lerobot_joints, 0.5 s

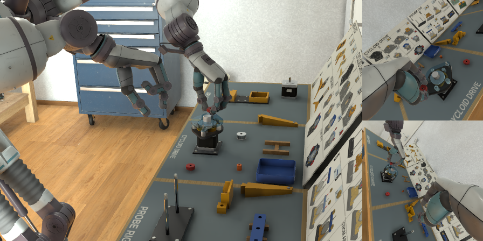R joints 88 86 -50 130 78 -52 3, 615 -332 258, 32 -6 -95, 73 65 20, 11, tips 22 36 153, 23 81 155, 9 54 92. L joints 145 37 -130 120 58 -44 78, 683 58 113, 0 1 -100, -93 37 1, 16, tips 22 -38 153, 34 -74 155, 9 -74 154. Torso joints 441. Base. Camera 950 -1467 691, -21 90 -37, 98 22 -4
{"right_j1.pos": 87.6, "right_j2.pos": 85.9, "right_j3.pos": -49.7, "right_j4.pos": 130.1, "right_j5.pos": 78.4, "right_j6.pos": -51.8, "right_j7.pos": 3.1, "right_grip.pos": 9, "right_thumb_x.pos": 21.5, "right_thumb_y.pos": 35.6, "right_thumb_z.pos": 153.0, "right_index_x.pos": 23.0, "right_index_y.pos": 80.6, "right_index_z.pos": 155.2, "right_middle_x.pos": 8.7, "right_middle_y.pos": 53.9, "right_middle_z.pos": 92.4, "left_j1.pos": 145.0, "left_j2.pos": 36.8, "left_j3.pos": -130.3, "left_j4.pos": 120.0, "left_j5.pos": 57.6, "left_j6.pos": -43.7, "left_j7.pos": 77.5, "left_grip.pos": 13, "left_thumb_x.pos": 21.6, "left_thumb_y.pos": -38.2, "left_thumb_z.pos": 153.2, "left_index_x.pos": 34.0, "left_index_y.pos": -74.3, "left_index_z.pos": 154.5, "left_middle_x.pos": 9.0, "left_middle_y.pos": -73.9, "left_middle_z.pos": 154.0, "t1.pos": 440.9, "forward.pos": 0.0, "left.pos": 0.0, "turn_left.pos": 0.0}

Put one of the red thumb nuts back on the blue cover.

{"right_j1.pos": 87.6, "right_j2.pos": 85.6, "right_j3.pos": -49.8, "right_j4.pos": 130.2, "right_j5.pos": 77.9, "right_j6.pos": -52.1, "right_j7.pos": 3.4, "right_grip.pos": 10, "right_thumb_x.pos": 21.5, "right_thumb_y.pos": 34.9, "right_thumb_z.pos": 153.1, "right_index_x.pos": 22.8, "right_index_y.pos": 80.5, "right_index_z.pos": 155.2, "right_middle_x.pos": 7.9, "right_middle_y.pos": 54.0, "right_middle_z.pos": 92.7, "left_j1.pos": 149.9, "left_j2.pos": 35.3, "left_j3.pos": -139.7, "left_j4.pos": 113.7, "left_j5.pos": 91.0, "left_j6.pos": -18.7, "left_j7.pos": 21.8, "left_grip.pos": 0, "left_thumb_x.pos": 21.9, "left_thumb_y.pos": -55.2, "left_thumb_z.pos": 148.3, "left_index_x.pos": 32.5, "left_index_y.pos": -67.0, "left_index_z.pos": 152.3, "left_middle_x.pos": 8.1, "left_middle_y.pos": -64.0, "left_middle_z.pos": 149.9, "t1.pos": 442.4, "forward.pos": 0.0, "left.pos": 0.0, "turn_left.pos": 0.0}
